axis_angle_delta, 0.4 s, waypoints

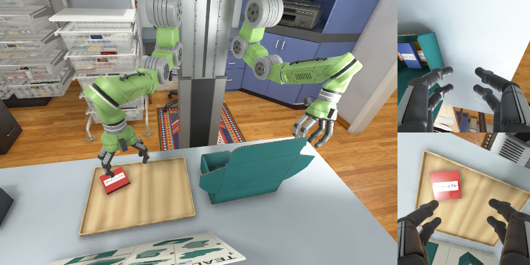R 501 -361 990, 0 1 -100, -40 92 1, 90, tips 19 -53 146, 18 53 147, -18 53 147, -18 -53 147. L 514 266 1030, 25 -20 -95, 4 98 -20, 39, tips 18 27 147, 18 -27 146, -18 -28 146, -18 27 147. Base. Camera 955 -227 1500, -74 16 -65, 17 98 5

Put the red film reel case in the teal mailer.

right position: -1.4 -6.0 -3.2; rotation: -0.16 -0.01 0.99 3.5; gripper: 9.1; thumb: 0.0 0.0 0.0; index: 0.0 0.0 0.0; middle: 0.0 0.0 0.0; ring: 0.0 0.0 0.0
left position: 0.0 0.0 0.0; rotation: 0.97 0.10 0.20 0.1; gripper: 3.9; thumb: 0.0 0.0 0.0; index: 0.0 -0.1 0.0; middle: 0.0 0.0 0.0; ring: 0.0 0.1 0.0
base: 0.0 0.0 0.0
